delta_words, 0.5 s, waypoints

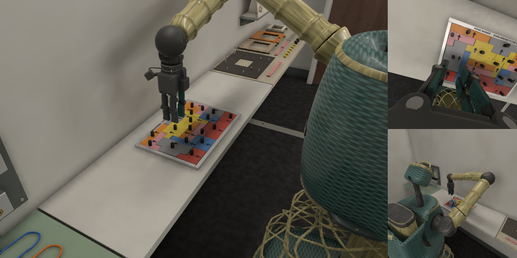R -61 503 813, 0 100 0, 47 0 88, 28. Camera 657, 0 57 82, 100 -1 0

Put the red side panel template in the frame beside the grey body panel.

done
